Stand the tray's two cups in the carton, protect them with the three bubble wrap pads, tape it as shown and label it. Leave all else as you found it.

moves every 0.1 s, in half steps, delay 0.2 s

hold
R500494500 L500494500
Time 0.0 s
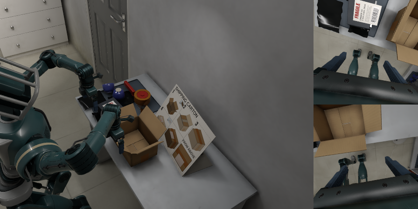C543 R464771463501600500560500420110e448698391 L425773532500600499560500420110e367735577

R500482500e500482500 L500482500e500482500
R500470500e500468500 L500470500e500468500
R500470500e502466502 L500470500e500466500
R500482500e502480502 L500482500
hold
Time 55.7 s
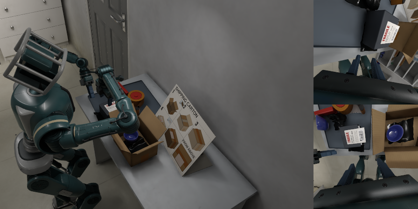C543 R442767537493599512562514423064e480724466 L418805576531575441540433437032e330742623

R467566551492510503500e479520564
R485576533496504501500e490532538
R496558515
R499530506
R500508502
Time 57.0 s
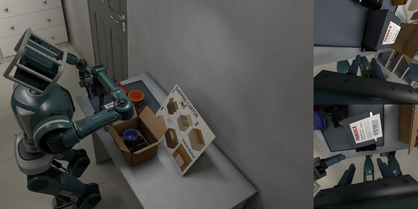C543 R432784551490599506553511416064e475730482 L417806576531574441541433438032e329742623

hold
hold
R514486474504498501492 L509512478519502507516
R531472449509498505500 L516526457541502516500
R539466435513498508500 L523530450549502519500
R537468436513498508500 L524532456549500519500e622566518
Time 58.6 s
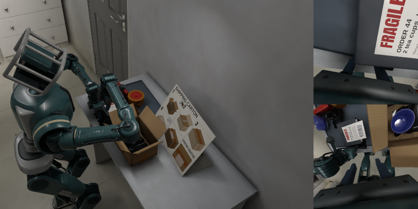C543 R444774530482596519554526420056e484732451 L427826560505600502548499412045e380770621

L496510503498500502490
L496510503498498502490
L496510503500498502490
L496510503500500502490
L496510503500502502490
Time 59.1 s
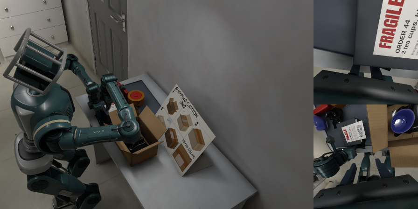C543 R444774530482596519554526420056e484732451 L427826560506600502549499413021e380770621

L496510503500500502491
L494510503500500502494
hold
hold
hold
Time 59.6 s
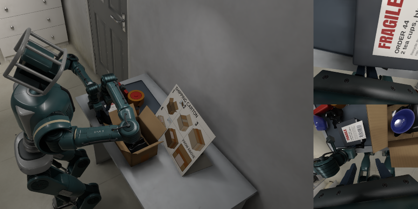C543 R444774530482596519554526420056e484732452 L427826560506600502548499413006e380770621

hold
hold
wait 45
L495504505483500492500
L493500505465500483500
L493498505456500478500
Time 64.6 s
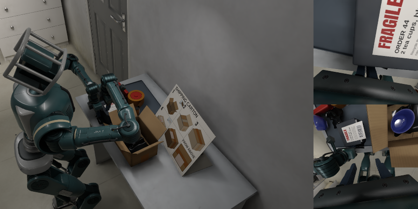C543 R444774530482596519554526420056e484732451 L427826560508600497548494413006e376769622

L491498505456500478500
L491498505456500478490
R499504504 L490500503456500476500
R486530528493500497500 L490500503456500476500
R472556553489500494500 L488500504456502478500
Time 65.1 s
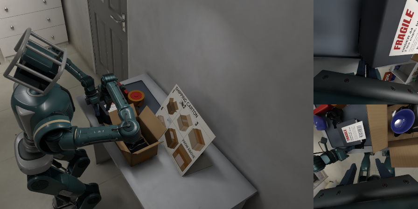C543 R444774531482596519554526420056e484732452 L426825561528587459542451424005e350761626

R465566564487500492500e482504596 L489500506459502480500
R467564562486502490500 L489498506461500482500
R470566555488502490500 L491500505476498487500
R471570549491500491500 L493500505
R477572536491500493500
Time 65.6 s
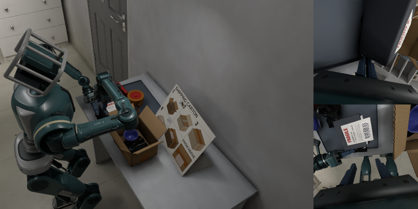C543 R436790545489599508555513417056e479734475 L426824562543561434529421446005e340757625

R484570525493500495500
R490564516495500497500
R498558510
R499554506
R501548504
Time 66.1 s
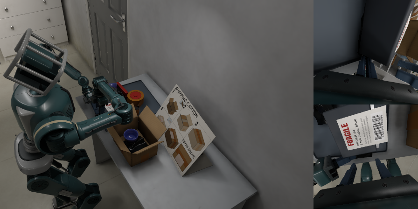C543 R432808552493600501555505417056e474743486 L426824562543561434529421446005e340757625

R507534509e497512505
R516518512
R514506510
R507502503
hold
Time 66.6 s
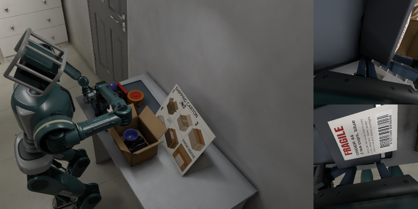C543 R434816554492600502555505417056e473746487 L426824562543561434529421446005e340756625

hold
R511500508
R518500513
R523496517 L492502503498502502500
R524492515
R522486511
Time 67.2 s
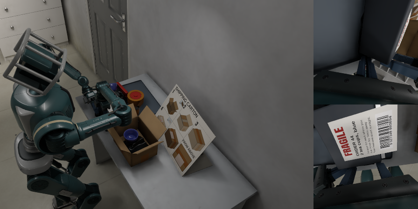C543 R435816555492600502555506417056e473747488 L426823562543561434529421446005e340756625

R520484509
hold
hold
R509496507
hold
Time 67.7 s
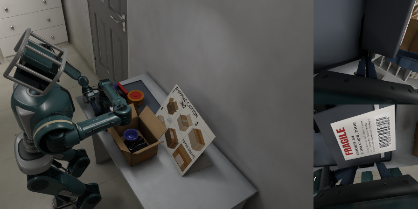C543 R438814556492600501556505417056e473746488 L425823562543561433529421447005e340756625

hold
hold
L485500506
L471498510
L465498511
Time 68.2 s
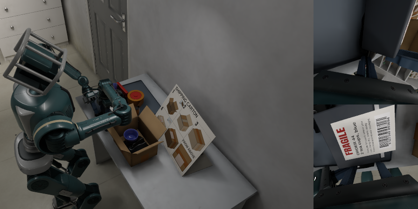C543 R438814556492600501556505417056e473746488 L424823562542561433529421447005e339756625

L465498509
L475498506
L490498503500500500500
hold
hold
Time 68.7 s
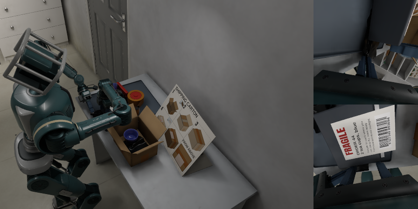C543 R438814556492600501556505417056e473746488 L418823564542561433530421447005e334751624

R509494505 L500500502
hold
L486498514
L468496527
L456494533
L453492535500502502500
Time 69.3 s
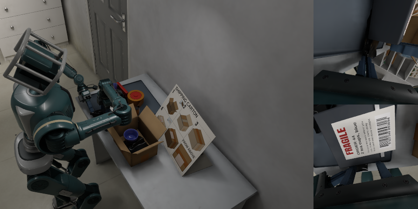C543 R438814556492600501556505417056e473746488 L416823566543561434529421446005e332747623

L454490541505504505500
L452486546509506509500
L453484548512508510500
L453482548512510512500
L451482550514512514500
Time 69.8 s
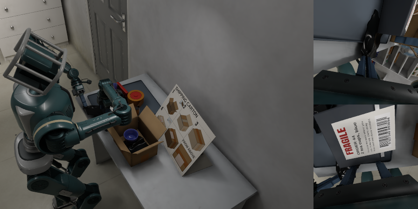C543 R438814556492600501556505417056e473746488 L403820577538566435531425442005e324734620

L453482550514512514500
L467490535510508511500
hold
L498502502502500502500
hold
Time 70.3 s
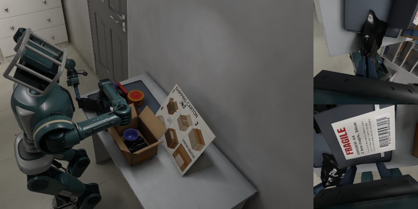C543 R438814556492600501556505417056e473746488 L392816588525576440533435432005e321726616

hold
L492478513
L485458524
L496448527504500499500
R505498503 L517448522508502499500
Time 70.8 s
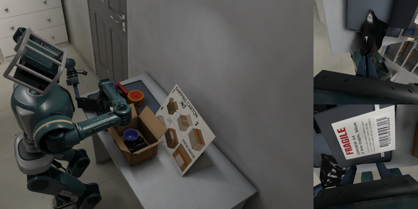C543 R438814556492600501556505417056e473746488 L391813590525576441533435431005e319723614

R498500498 L535450517510502500500
R489496492 L545452514512500500500
R486460486 L550452513514500500500
R483422482 L550452511514500498500
R491398479502500500500e509440480 L550450507512500498500
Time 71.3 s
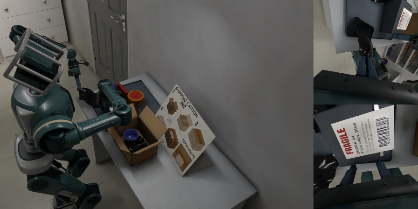C543 R437813555493600502555505417056e473744487 L398799595525581447533442426005e318721613

R496392476504500499500 L549448505512500498500e517518516
R502390473506500501500 L550448498510498499500e521522521
R507390469508500501500 L551446492510498497500
R518400457510498499500 L553446488510498497500
R530412441512494496500 L552446484508498497500
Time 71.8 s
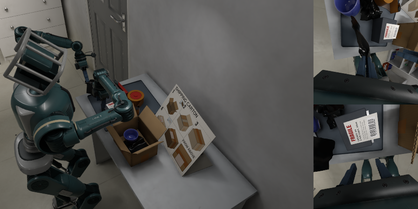C543 R435785549493600506555509417056e476728478 L411785596526586457533450420005e323727618

R550440418511490492500 L552446480506498497500
R570468398508486489500 L550446480507496495500e583618530
R580490389506482487500 L550446480507496495500e603608523
R582500386506480485500 L549448478508496497500
R582502386506482485500 L550448472508498499500
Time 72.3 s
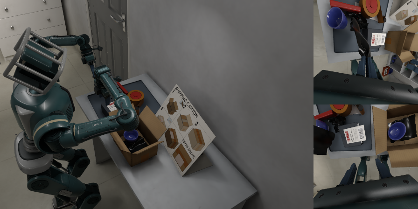C543 R448768529499599516563513423056e482725449 L425771591531588463533454418005e342752626

R582502386506482485500 L550450466506498499500
R582502386508482485500 L554456453506496499500e607492498
R582504386508482485500 L560462440504496501500e600466495
R582502385506482485500 L560470426503494504500e597458489
R582502385506482485500 L556480417501494504500e594458482
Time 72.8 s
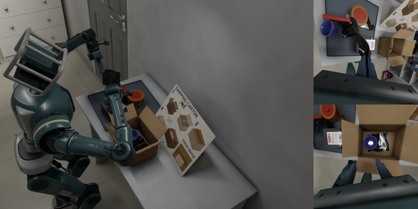C543 R470768499509597524577509436056e474733409 L439758582532590470535459416005e372754627

R580506385506482487500e407526395 L554486413499494506500e593462474
R573512384506484487500e406518411 L555488411499494508500e598468463
R567516381504486489500 L557488410499494506500
R562526377503488491500 L555490409499494506500
R556534378503490493500 L557490410499494506500
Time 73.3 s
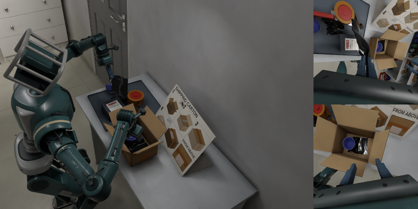C543 R491770468516593533586502450056e450740382 L455753559528592472543462418005e399745618

R551540379503492495500 L557490410499494508500
R547544380504494497500 L557488408499494508500
R545546380504494497500 L557488410499494506500
R541544385502494498500 L555488411499496506500
R537540397502494498500e485506494 L555488411499494506500
